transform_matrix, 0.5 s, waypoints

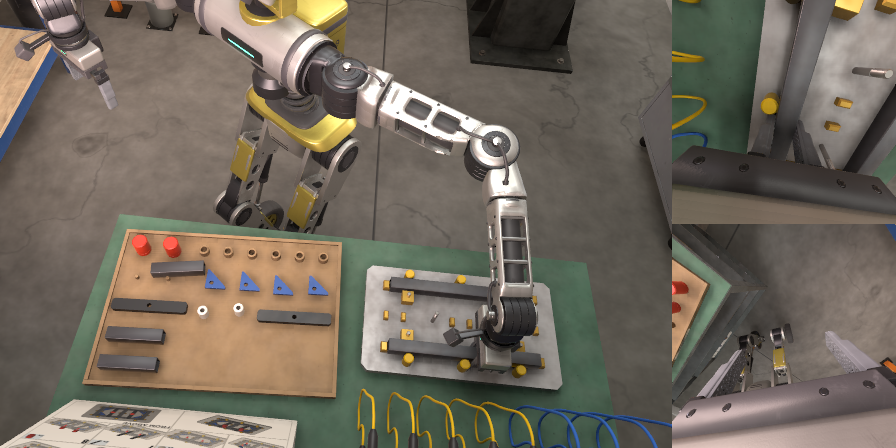R 343 -212 226, 0 0 -100, 0 -100 0, 110. L 187 712 41, 0 0 -100, -81 -59 0, 25. Base. Camera 639 665 1032, -42 -31 -85, -66 75 6
right matrix: 1.000 0.000 0.001 0.343 0.000 -1.000 0.000 -0.212 0.001 0.000 -1.000 0.226; gripper: 0.110
left matrix: 0.590 -0.807 -0.002 0.187 -0.807 -0.590 0.002 0.712 -0.003 0.000 -1.000 0.041; gripper: 0.025
base: 0.000 0.000 0.000

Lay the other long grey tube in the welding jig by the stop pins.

right matrix: 1.000 0.000 0.000 0.343 0.000 -1.000 0.001 -0.213 0.000 -0.001 -1.000 0.226
left matrix: 0.597 -0.802 0.007 0.187 -0.802 -0.597 -0.003 0.713 0.007 -0.004 -1.000 0.033; gripper: 0.001
